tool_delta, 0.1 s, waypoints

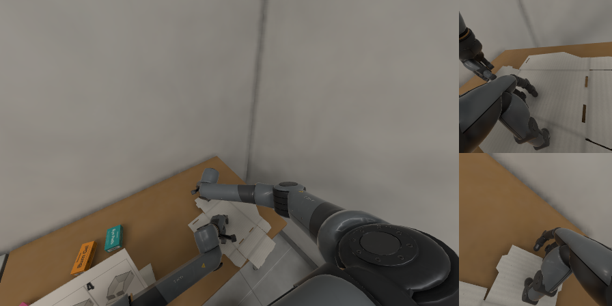R -137 728 508, 10 98 -14, -54 17 83, 37, tips 17 9 115, 27 82 117, 6 44 75, -13 40 67. L -23 744 323, 21 98 -2, 0 -2 -100, 45, tips 17 -4 120, 27 -88 122, 6 -43 75, -13 -40 67. Base. Camera 759, 0 64 77, 100 0 0

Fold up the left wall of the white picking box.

R497502505500500497501t500499500i500502500m500500500r500500500 L496499512502499500499t500499501i500501499m500500500r500500500 B500500500
